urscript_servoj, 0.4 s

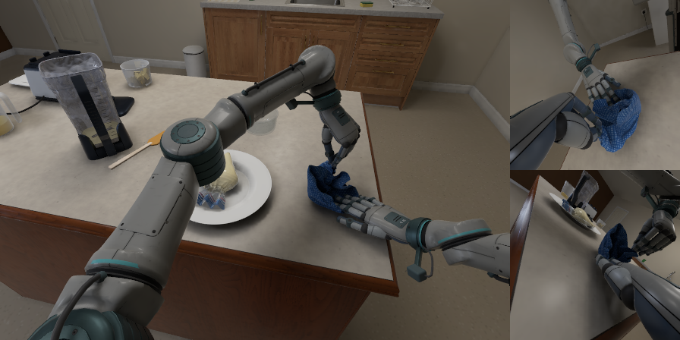R joints 124 12 30 93 -138 26 61, 555 56 871, 7 25 -97, 30 92 26, 26, tips 55 104 74, 27 140 92, 5 151 96, -18 142 93, -40 120 81. L joints 99 30 88 43 -18 -113 -50, 642 196 991, 7 7 -100, 19 98 8, 0, tips 18 -52 120, 21 -63 123, 4 -46 123, -12 -51 120, -28 -52 106. Torso joints 757. Camera 117 49 1420, 59 44 -68, 59 -81 0
servoj([2.1570, 0.2116, 0.5224, 1.6192, -2.4041, 0.4539, 1.0574]) # right
rq_move(183) # right
set_thumb([0.055, 0.104, 0.074]) # right
set_index([0.027, 0.140, 0.092]) # right
set_middle([0.005, 0.151, 0.096]) # right
set_ring([-0.018, 0.142, 0.093]) # right
set_little([-0.040, 0.120, 0.081]) # right
servoj([1.7193, 0.5300, 1.5369, 0.7552, -0.3065, -1.9656, -0.8656]) # left
rq_move(255) # left
set_thumb([0.018, -0.052, 0.120]) # left
set_index([0.021, -0.063, 0.123]) # left
set_middle([0.004, -0.046, 0.123]) # left
set_ring([-0.012, -0.051, 0.120]) # left
set_little([-0.028, -0.052, 0.106]) # left
set_torso([0.757])

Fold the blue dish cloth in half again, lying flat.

servoj([2.1553, 0.2106, 0.5228, 1.6186, -2.4034, 0.4520, 1.0572]) # right
rq_move(184) # right
set_middle([0.004, 0.150, 0.096]) # right
set_ring([-0.017, 0.141, 0.092]) # right
set_little([-0.040, 0.120, 0.080]) # right
servoj([1.7167, 0.5291, 1.5665, 0.8539, -0.3922, -1.9315, -0.8038]) # left
set_thumb([0.016, -0.060, 0.116]) # left
set_index([0.021, -0.058, 0.121]) # left
set_middle([0.004, -0.044, 0.122]) # left
set_torso([0.758])
